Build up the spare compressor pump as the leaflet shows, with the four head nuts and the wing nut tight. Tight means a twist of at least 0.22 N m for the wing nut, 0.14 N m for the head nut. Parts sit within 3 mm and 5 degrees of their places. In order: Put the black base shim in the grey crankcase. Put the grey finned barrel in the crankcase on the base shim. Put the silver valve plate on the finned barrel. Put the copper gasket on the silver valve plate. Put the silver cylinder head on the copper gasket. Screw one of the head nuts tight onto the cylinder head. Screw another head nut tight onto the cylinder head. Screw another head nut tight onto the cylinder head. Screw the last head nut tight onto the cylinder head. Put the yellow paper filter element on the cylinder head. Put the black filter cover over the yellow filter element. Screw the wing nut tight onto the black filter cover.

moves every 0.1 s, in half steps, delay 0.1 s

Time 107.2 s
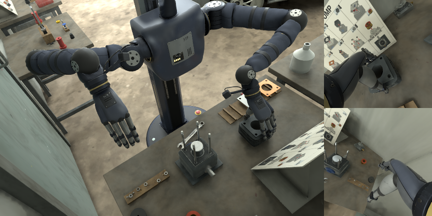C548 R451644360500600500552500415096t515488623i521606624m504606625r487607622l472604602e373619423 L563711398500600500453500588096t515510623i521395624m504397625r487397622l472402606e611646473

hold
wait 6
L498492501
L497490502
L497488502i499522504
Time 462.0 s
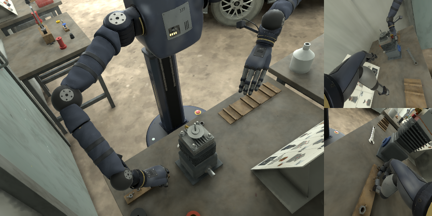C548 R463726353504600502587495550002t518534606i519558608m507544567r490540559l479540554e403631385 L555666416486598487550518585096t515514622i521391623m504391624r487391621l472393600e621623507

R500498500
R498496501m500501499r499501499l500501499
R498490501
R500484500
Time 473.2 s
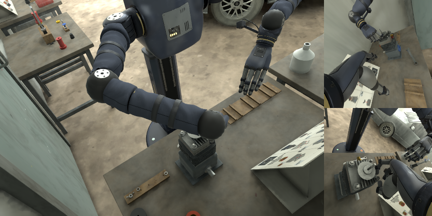C548 R515675367500600499524501597002t508534605i529559608m507544568r490541561l479540555e443612373 L555666416486598487550518585096t515514622i521391623m504391624r487391621l472393600e621623507

Rt505508498i495492497l500500501
Rt505505499i496495498
Rt505504498
Rt505504498r500500501
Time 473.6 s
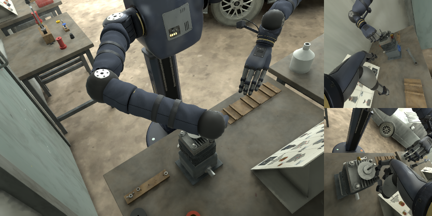C548 R515675367500600499524501597000t510537606i526556608m507545569r490541562l479540556e443612373 L555666416486598487550518585096t515514622i521391623m504391624r487391621l472393600e621623507

Rt506504497i496496497
Rt507504498m500500501
Ri496496497
Rt506505497i496495497
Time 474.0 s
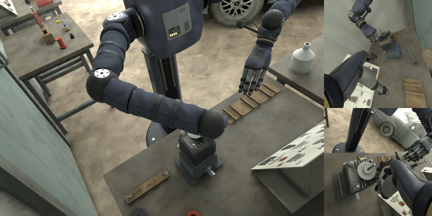C548 R515675367500600499524501597000t514536606i523557609m507545570r490541563l479540556e443612373 L555666416486598487550518585096t515514622i521391623m504391624r487391621l472393600e621623507

Rt506505497
hold
Rt502499500i499501500
Rt502498499i499504500l500500501
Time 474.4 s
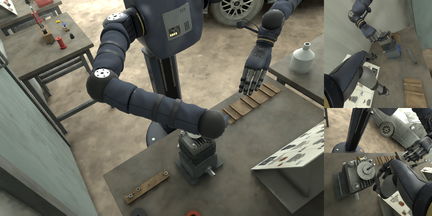C548 R515675367500600499524501597002t518534606i518558608m507545570r490541563l479540556e443612373 L555666416486598487550518585096t515514622i521391623m504391624r487391621l472393600e621623507

Rt501498499i500505500
Rt498498500i503504500
Rt493500500i507501500
Rt489501500i509498500
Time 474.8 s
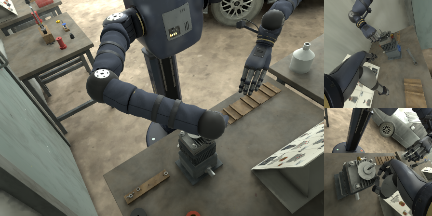C548 R515675367500600499524501597007t518532605i520563608m507545570r490541563l479540557e443612373 L555666416486598487550518585096t515514622i521391623m504391624r487391621l472393600e621623507

R500500500t490502500i508496500
Rt495503500i503495500
Rt501506500i498493499
Rt505508499i495492498
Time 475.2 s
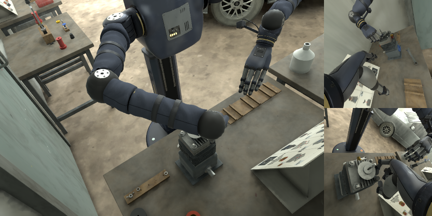C548 R515675367500600499524501597001t507535605i528558608m507545570r490541563l479540557e443612373 L555666416486598487550518585096t515514622i521391623m504391624r487391621l472393600e621623507

Rt506506499i496494498
hold
Rt506504497i497496497
Rt506504497i496496497
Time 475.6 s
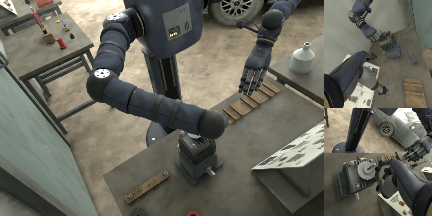C548 R515675367500600499524501597000t510537607i526556609m507545570r490541563l479540557e443612373 L555666416486598487550518585096t515514622i521391623m504391624r487391621l472393600e621623507

Rt507504497
Ri496496497
Rt506505497
Rt506505497i497495497
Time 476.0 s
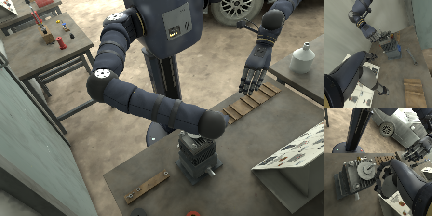C548 R515675367500600499524501597001t515535606i522558609m507545570r490541563l479540557e443612373 L555666416486598487550518585096t515514622i521391623m504391624r487391621l472393600e621623507

hold
Rt502499500i498500499
Rt502499499i499503499
Rt502497499i499505499
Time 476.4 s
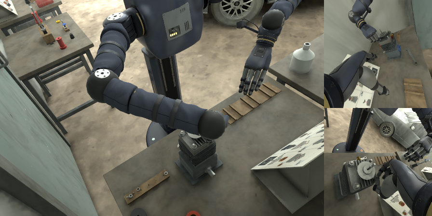C548 R515675367500600499524501597002t518534606i519559608m507545570r490541563l479540557e443612373 L555666416486598487550518585096t515514622i521391623m504391624r487391621l472393600e621623507

Rt499498500i501504500
Rt495499500i505502500
Rt490501500i509498500
Rt489502500i509496500
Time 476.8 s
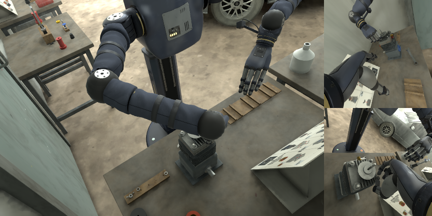C548 R515676367500600499524501597006t516532605i522563608m507545570r490541563l479540557e443612373 L555666416486598487550518585096t515514622i521391623m504391624r487391621l472393600e621623507

Rt493503500i505496500
Rt499504500i500495499
Rt504507499i496493498
Rt505507499i495492498
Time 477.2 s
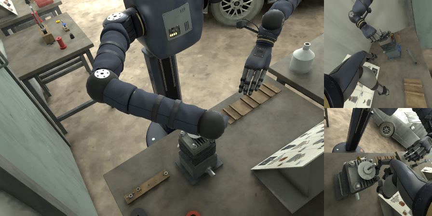C548 R515675367500600499524501597000t508536605i528557607m507545570r490541563l479540557e443612373 L555666416486598487550518585096t515514622i521391623m504391624r487391621l472393600e621623507

Rt506505499i497495499
Rt506504498i497496498
Rt506504497
Rt506504497i496496497
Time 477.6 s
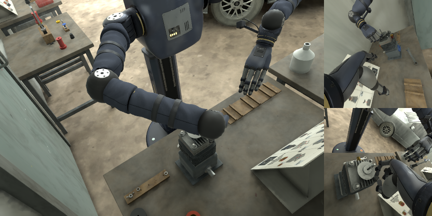C548 R515675367500600499524501597000t511536606i526556608m507545570r490541563l479540557e443612373 L555666416486598487550518585096t515514622i521391623m504391624r487391621l472393600e621623507

Rt506505497i496496497
Rt506505497i496496497
Rt506505497i497495497
Ri497495497
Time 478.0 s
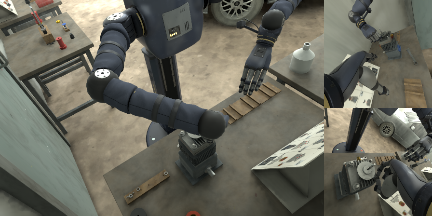C548 R515675367500600499524501597001t516535606i521558609m507545570r490541563l479540557e443612373 L555666416486598487550518585096t515514622i521391623m504391624r487391621l472393600e621623507

Rt504505497
Rt502499500i499502500
Rt502498500i500505500
Rt501497500
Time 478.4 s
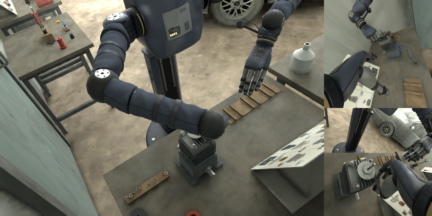C548 R515675367500600499524501597002t519534606i518559608m507545570r490541563l479540557e443612373 L555666416486598487550518585096t515514622i521391623m504391624r487391621l472393600e621623507

Rt496498500i503503500
Rt492500500i508499500
Rt490502500i510497500
Rt492503500i507496500
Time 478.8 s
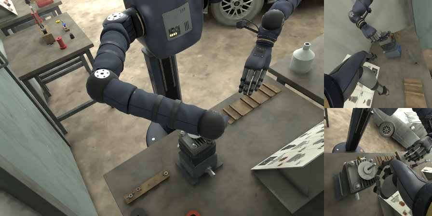C548 R515676367500600499524501597006t513532606i524562608m507545570r490541563l479540557e443612373 L555666416486598487550518585096t515514622i521391623m504391624r487391621l472393600e621623507

Rt497504500i502495499
R500500500t502506499i497493498
Rt505507498i495492497
Rt505505499
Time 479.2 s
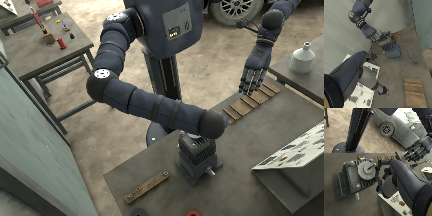C548 R515675367500600499524501597000t509537606i527555607m507545570r490541563l479540557e443612373 L555666416486598487550518585096t515514622i521391623m504391624r487391621l472393600e621623507

hold
Rt506504498i497496498
Rt506504497i496496497
Rt506504497i495496497
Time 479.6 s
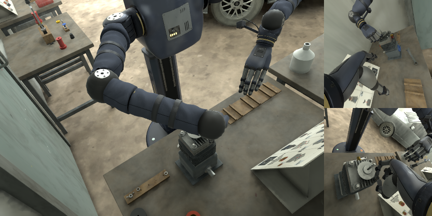C548 R515675367500600499524501597000t511536607i526556608m507545570r490541563l479540557e443612373 L555666416486598487550518585096t515514622i521391623m504391624r487391621l472393600e621623507

Rt506505497
Rt506505497i497496497
Ri497495497
Rt505505497
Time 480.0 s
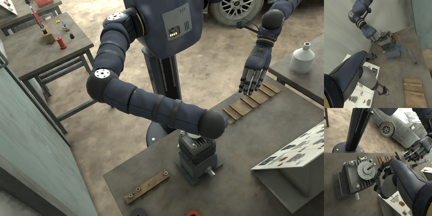C548 R515675367500600499524501597001t516535606i521558608m507545570r490541563l479540557e443612373 L555666416486598487550518585096t515514622i521391623m504391624r487391621l472393600e621623507

Rt502499500i498501500
Rt502498500i500504500
Rt501497500i499505500
Rt498498500i502504500
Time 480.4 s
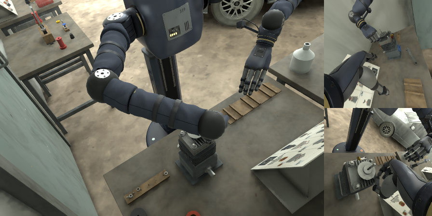C548 R515676367500600499524501597004t519533606i518561608m507545570r490541563l479540557e443612373 L555666416486598487550518585096t515514622i521391623m504391624r487391621l472393600e621623507

Rt494500500i506501500
Rt490501500i509498500
Rt490502500i509496500
Rt494503500i504495500
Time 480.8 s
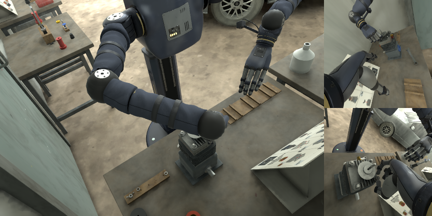C548 R515676367500600499524501597005t511533606i526562608m507545570r490541563l479540557e443612373 L555666416486598487550518585096t515514622i521391623m504391624r487391621l472393600e621623507

Rt500505499i499494499
Rt505507498i496492497
Rt506507498i496493497
Rt505504499i497496498
